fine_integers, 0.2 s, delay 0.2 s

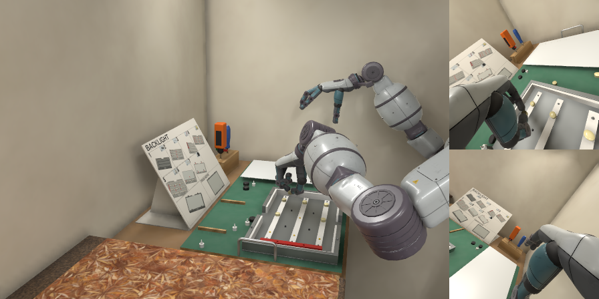R 585 -482 274, 38 3 -93, 92 8 38, 119, tips 21 -14 152, 30 130 154, 6 130 155. L 635 -87 73, 1 0 -100, -84 54 -1, 1, tips 24 -43 133, 27 -72 136, 9 -55 79. Base. Camera 444 1195 599, 30 -91 -28, -95 -31 -1
58521,-48210,27449,19237,21024,4121,11900,2133,-1353,15193,2993,12961,15359,576,13028,15450,63493,-8742,7271,-15083,27472,-68,60,2429,-4285,13325,2683,-7230,13555,900,-5539,7895,0,0,0

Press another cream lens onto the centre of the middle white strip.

58512,-48180,27449,19244,21021,4083,11900,2125,-1344,15195,2996,12954,15362,572,13022,15453,59555,-1617,5830,-12368,28862,-39,53,2523,-4872,13039,2767,-6676,13287,900,-5510,7935,1,13,2
